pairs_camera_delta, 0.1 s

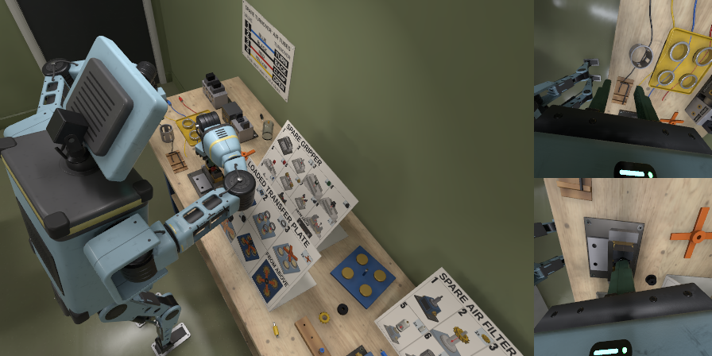R -216 -62 1385, -6 61 79, 65 -57 50, 0. L -449 -242 1420, -5 61 79, 86 -37 35, 41. Base. Camera 1170, 6 -61 -79

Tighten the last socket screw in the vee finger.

R: position x=+0 y=+0 z=+0 rotation rx=+0.0 ry=-0.1 rz=-0.1 | L: position x=+0 y=+0 z=+1 rotation rx=-0.2 ry=+0.0 rz=+0.0 | base forward=+0 left=+0 turn_left=+0.0
